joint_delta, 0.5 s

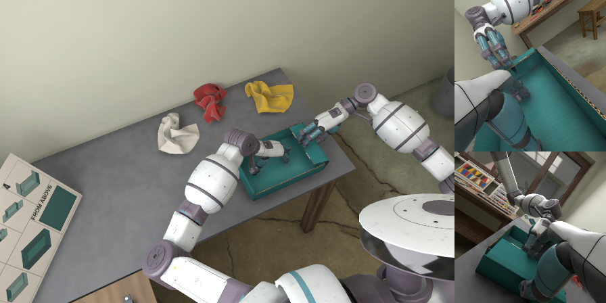R joints 66 38 -34 85 112 -80 -76, 694 -134 815, -7 48 -87, -13 86 49, 55, tips 21 23 152, 30 97 154, 5 100 155. L joints 74 37 -55 101 77 -67 -35, 673 37 760, 1 -2 -100, -13 99 -2, 111, tips 21 9 153, 30 -123 155, 6 -123 153. Torso joints 403. Base. Camera 47 354 2007, 51 -12 -85, -29 -96 -4

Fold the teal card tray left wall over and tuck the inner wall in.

R499495496499495504501485t502524496i499484497m500489497 L500495493489497495498498t501498501i500500500m500500502 B500500500
